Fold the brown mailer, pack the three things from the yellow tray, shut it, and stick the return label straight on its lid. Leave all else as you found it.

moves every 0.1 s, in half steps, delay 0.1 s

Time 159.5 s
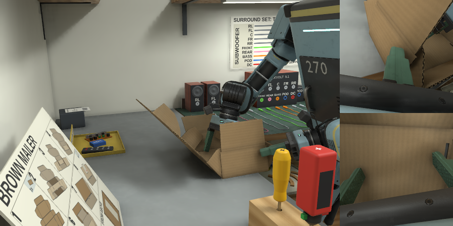C514 R536602501471594480443500582110e575570582 L564588470408532521522501598000e605551385

L513508465499482494500
L516512465499482494500
R497516500 L515510466501484496500
R493516500501502498500 L515506473501488496500
R486516499501504498500 L513502479500490497500
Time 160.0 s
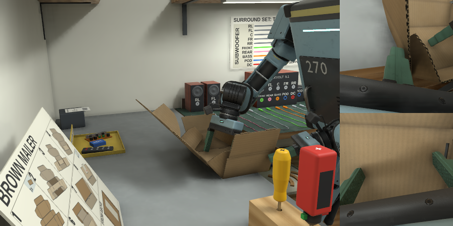C514 R536602501471594481443500582110e575570582 L568589461407535506507500600000e610553383

R481516499500506500500 L510500480500490497500
R477516498 L507500483498490499500e522512497
R477516498500506500500 L507500488498490499500
R477516498500506500500 L503498492501492498500
R480516500500504500500 L498496499501492498500
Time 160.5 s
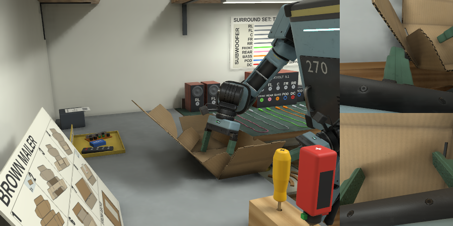C514 R533602500471594482446500584110e573570580 L572589456407537497497501600000e615556382

R474516501500504500500 L497492500500492500500e507518510
R474516501499506502500 L498490503500494500500e514520508
R482516501 L497488500500494500500
R486516502500504500500 L496486502500494500500e508514509
R488516503 L496492502
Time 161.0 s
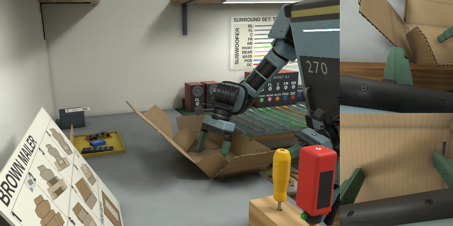C514 R529602500470594483449500586110e572570579 L572587456408537491491500600000e616560384

L497498500500498500500
hold
hold
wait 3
L494500501
hold
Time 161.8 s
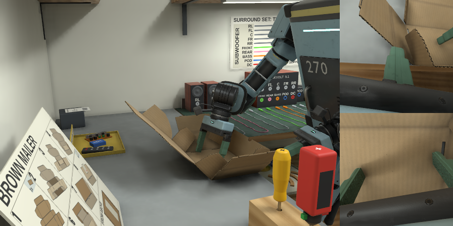C514 R528602500471594483450500586110e571569579 L572585457408537490489500599000e617561385

hold
R493516502
hold
R494510501499500502500 L498496503
R498498499496496505500 L494488508503498500500e503510510
R502478497496492509500 L489478514505494496500e506520519
R508456496493490512500 L486468522507492498500e505526531
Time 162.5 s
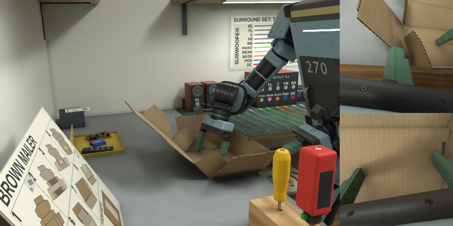C514 R528602500470594482449500586110e572569579 L571584457408538489488500599000e617562386

R508444499489490514500 L485468527505494496500e506526536
R505442504486488519500 L484476528501500496500e505526534
R500442510483488523500 L480484530495508496514
R495446516481488523500 L481490533486518495509
R491446516479486525500e523482559 L480492535481524496511
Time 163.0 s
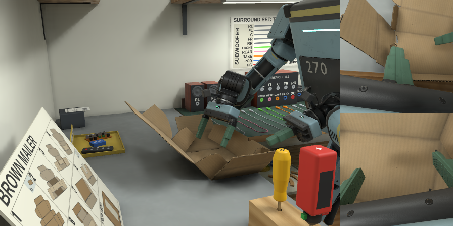C514 R529587500458585469440500580110e572567587 L566577465410541489487498599002e617568395

R493450512479486525500 L480494535479526495500
R486452505478492526500 L480494535479528495509
R471458496475498524500 L480496535479528495500
R462462492472502521500 L483498533480526493505
R457460491470504520500 L487500531480526493500
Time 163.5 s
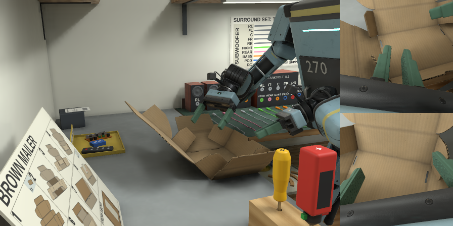C514 R525573503443564448433501574110e578563600 L560575474411545503512518598018e608563396

R460458493470502520500 L493502527479526495503
R465456494472498521500e521506508 L495502524479526495500
R468454496470496520500 L497502525480528493503
R471454496471494519500 L499504524480528493500e471472499
R475454494473490517500 L502506524482526494503
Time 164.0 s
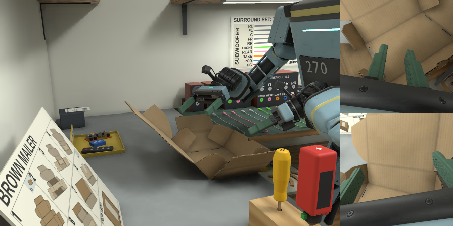C514 R515561501434536434432509573110e583563603 L558575482416552515537535586029e601557397

R483456493473486517500 L503506522481526496500
R492456494472482514500 L503506522479526495504
R498458493474478511500 L506506522480526493500
R503460492477474511500 L506508522480526493500e472468507
R509466492478472509500 L505508521479526495500
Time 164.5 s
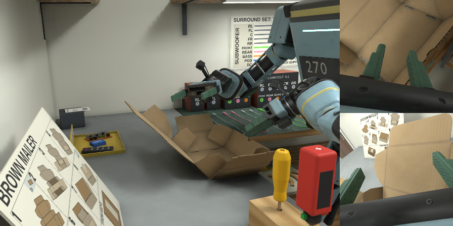C514 R511549499442508419421516559110e582558608 L559576488424560525559547566036e594550398

R514472491482470507500 L509510519479526495500
R519480491486468502500 L517512520482524494500
R520488497490468500500 L522516521484522495505
R518498503495468496500 L523520522484520495500
R516508509500466493500 L519522521484520495500
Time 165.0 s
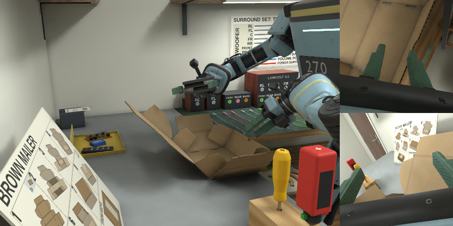C514 R515542496467492406407520531110e570538615 L563580494434569530574554541039e587544401

R512518514507468490500 L511522518486518495500
R509530519512470487500 L504524518491514496500
R507536525517472483500 L495526516
R503540530521476481500 L488528516e495506516
R498542533521480481500 L482530514500500500503
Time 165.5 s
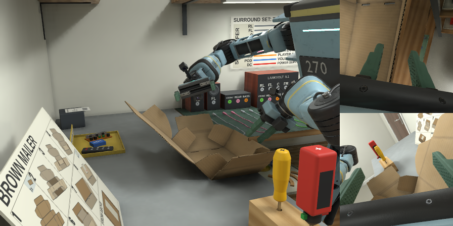C514 R517547501495501400404529505110e562520616 L565586499440574531580555524041e585544406

R494544535523484479500 L475532514
R490544540527486477500 L469534515500500500494
R490544544527488477500 L469532512500500500483
R488540546527492477500 L474526505
R488538546527496477500 L482516501500500500482
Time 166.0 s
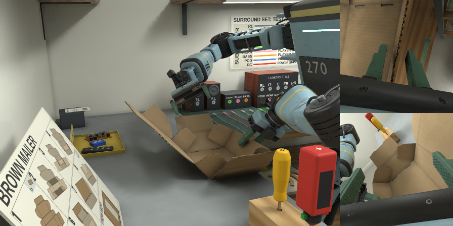C514 R516559512512523403412547500110e558513614 L558595503440574530580555524027e584546410

R487538548527498477500 L492506501
R490536544525498479500 L499502502500500500487
R492528534519500484500
R496520522513500489500e493490492
hold
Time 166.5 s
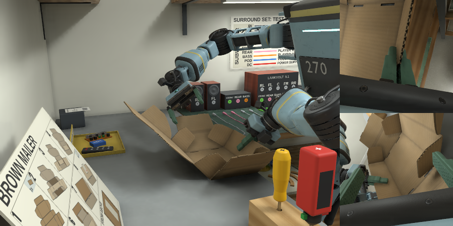C514 R513569524520541411423563511110e556509613 L555597503440574530580555524003e585546410

hold
hold
hold
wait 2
L501498498
R500498500
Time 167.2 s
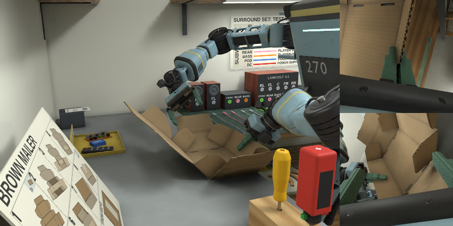C514 R513570525522543412424564512110e556508612 L555597503440574531580555524003e585546410

hold
hold
hold
L500500500501500496500
L498498499503502490500
L494498498505502484500
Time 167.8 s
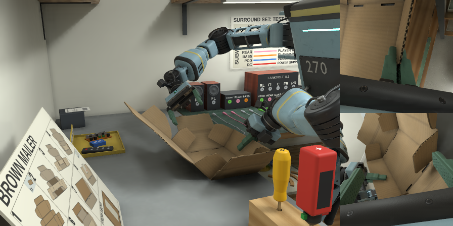C514 R513570525522543412424564512110e556508612 L556597503441575531581554524003e585546410

L490500497507502478500
L490500497505502476500
L490498497505502476500e488474489
L491498498507502478500
L490498497507502478500
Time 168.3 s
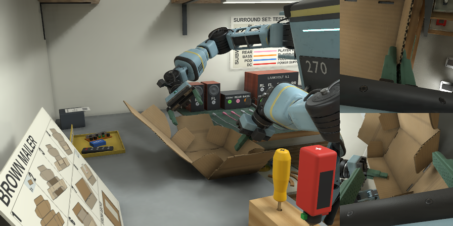C514 R513570525522543412424564512110e556508612 L553597503457583536590535525003e583541406

L490498497505502476500
L490498497506502475500
L492500497506502475500
L494502498505502476500
L496502499504500481500
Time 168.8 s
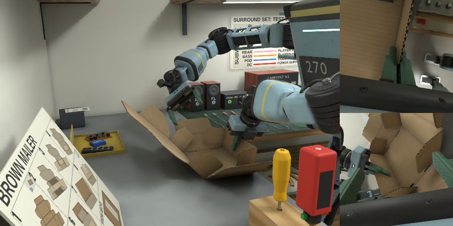C514 R513570525522543412424564512110e556508612 L551596502477588542596513525003e582537404

L497500500503500485500
hold
hold
hold
R489508494
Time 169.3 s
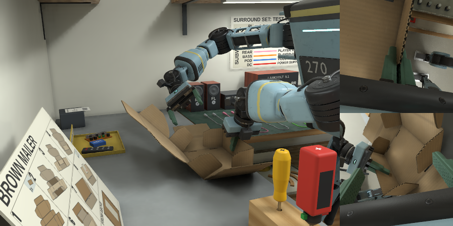C514 R513570525522543412424564512110e556508612 L550596502486588545597503524003e581536405

R477518488500502497500
R467526481499502494500
R463528476499502494500
R468530469500504493500
R478530466500504493500
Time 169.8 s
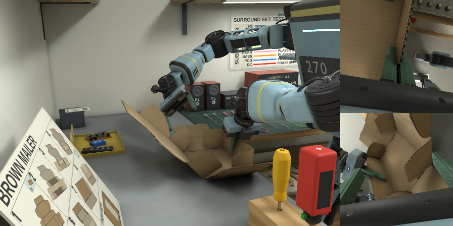C514 R506575521522541412426566513110e551513605 L550596502486588545597503524003e581536405

R490528463
R500528460
R505524456e486510472
R509522454
R512522454
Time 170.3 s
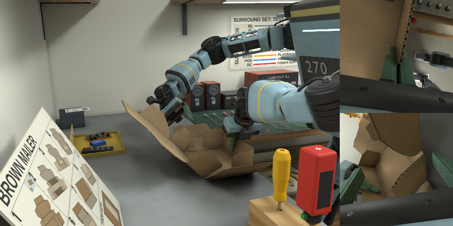C514 R504583510522541411429569514110e546518595 L550596502486588545597503524003e581536405

R513520455
R511512468498500503500
R510504483497498508500
R516498499497494515500
R521492508495490521500
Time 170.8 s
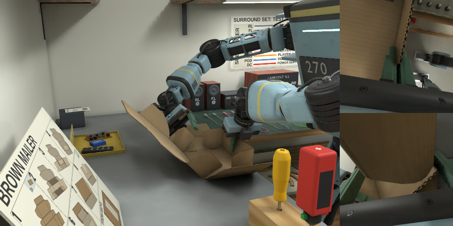C514 R507587501521540411427567513110e544521591 L550596502486588545597503524003e581536405

R523492512492488524500
R523494509489488524500
R522498511491490523500 L500502500501500496500
R520500510491490523500
R520502510492488524500e511502516 L500502500502500494500
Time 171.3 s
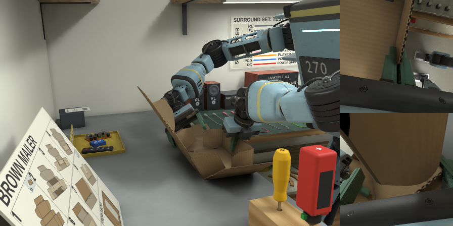C514 R513585503522538410413550500110e548522598 L550596502487588545597502524003e581536405

R519502511492488524500
R517504510491490523500 L499502502502498494500
R518506509491490523500 L499502502500498493500
R518508509492492521500
R514508508493492520500
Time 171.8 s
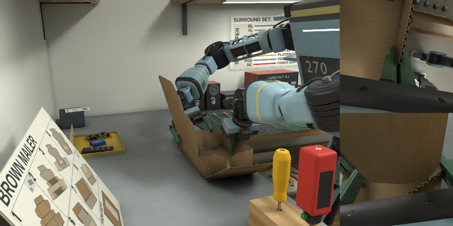C514 R518586506522536409405528488110e551524602 L550596502490588546597499525003e581536405

R509506504496494512500
hold
hold
R504502501499500502500
R506504502498498506500
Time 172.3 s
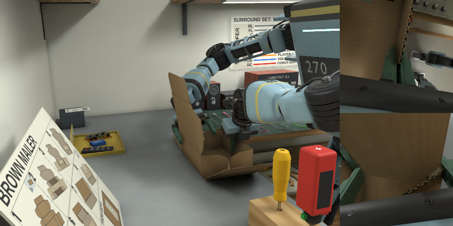C514 R520587507522535409403518483110e553526604 L550596502490588546597498525003e581536405

R506506502497496508500
R506508502497496510500
R508508503498496509500
R508506503498496506500
R506506502499498504500 L498500499
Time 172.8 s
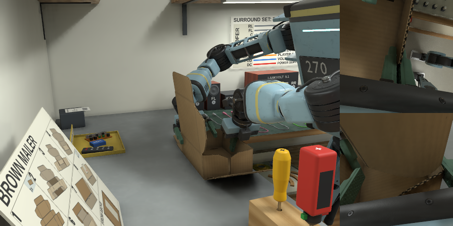C514 R521588508522534409402509480110e554527604 L550596502490588546597498524003e581536405

R504506501
R504506498499498502500
hold
hold
R504508501 L498500499500500500522
